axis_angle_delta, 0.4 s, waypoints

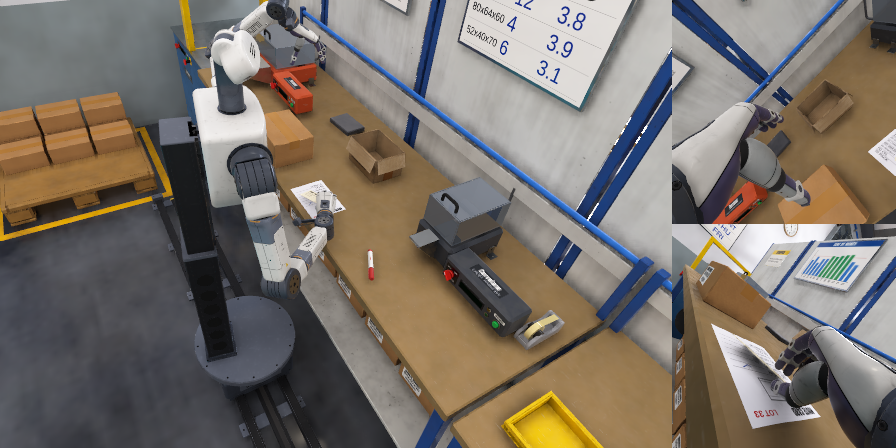R 373 123 884, 23 67 -71, 22 67 71, 13, tips 15 32 124, 22 61 125, 4 59 125, -13 60 121, -28 61 109. L 382 405 1347, 0 0 -100, -100 0 0, 96, tips 15 12 123, 21 -106 124, 4 -106 125, -13 -107 122, -28 -104 102. Base. Camera -56 -1154 2055, 26 67 -69, 95 -31 6

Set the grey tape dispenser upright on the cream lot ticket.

right position: -0.6 -2.1 0.3; rotation: -0.93 -0.09 -0.36 0.1; gripper: 1.5; thumb: 0.0 0.1 0.0; index: 0.0 0.1 0.0; middle: 0.0 0.2 0.0; ring: 0.0 0.2 0.0; little: 0.0 0.2 0.0
left position: 0.0 0.0 0.0
base: 0.0 0.0 0.0
